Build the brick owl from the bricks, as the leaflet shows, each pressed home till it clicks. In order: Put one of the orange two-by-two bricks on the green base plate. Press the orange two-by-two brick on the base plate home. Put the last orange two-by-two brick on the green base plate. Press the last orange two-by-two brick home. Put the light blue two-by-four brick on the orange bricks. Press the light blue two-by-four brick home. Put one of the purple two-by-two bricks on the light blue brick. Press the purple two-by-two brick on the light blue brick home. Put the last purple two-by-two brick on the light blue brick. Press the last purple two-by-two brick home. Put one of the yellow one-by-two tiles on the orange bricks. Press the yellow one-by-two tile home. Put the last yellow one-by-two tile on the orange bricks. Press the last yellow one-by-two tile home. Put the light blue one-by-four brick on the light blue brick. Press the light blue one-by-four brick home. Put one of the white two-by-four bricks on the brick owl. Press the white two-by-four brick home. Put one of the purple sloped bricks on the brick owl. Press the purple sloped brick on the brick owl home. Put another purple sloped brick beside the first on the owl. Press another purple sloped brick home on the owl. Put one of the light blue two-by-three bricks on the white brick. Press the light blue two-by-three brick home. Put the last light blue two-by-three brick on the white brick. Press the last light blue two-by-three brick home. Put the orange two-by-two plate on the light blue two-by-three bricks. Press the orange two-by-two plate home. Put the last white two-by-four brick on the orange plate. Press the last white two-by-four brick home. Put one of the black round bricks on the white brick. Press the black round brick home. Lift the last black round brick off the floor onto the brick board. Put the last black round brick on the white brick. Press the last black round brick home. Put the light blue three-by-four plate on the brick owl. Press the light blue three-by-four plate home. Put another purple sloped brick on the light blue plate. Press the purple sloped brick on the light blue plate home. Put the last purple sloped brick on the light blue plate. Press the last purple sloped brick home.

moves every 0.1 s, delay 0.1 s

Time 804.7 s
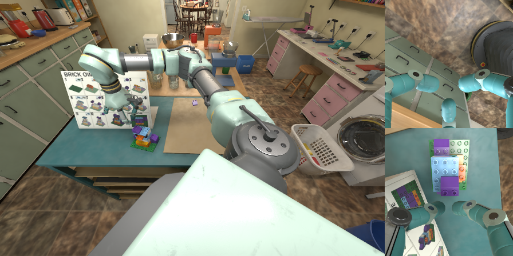C551 R433600343500600500428500430078t500484646i513508647m405555629e502549359 L370583191501600500542500591027t500522633i518489633m482490633e395539127 E446550

Rt500488500i507504499
Rt500486501i507504500
Ri509505501
Rt500494500i510505501
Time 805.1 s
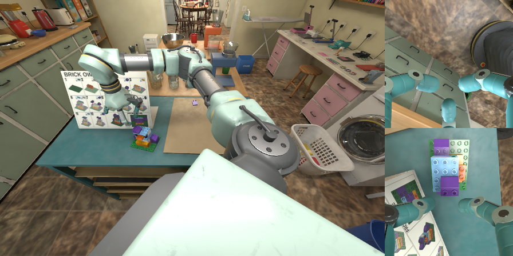C551 R433600343500600500428500430095t500468647i522513646m405555629e502549359 L370583191501600500542500591027t500522633i518489633m482490633e395539127 E446550

Rt500498500i508504500
hold
hold
hold
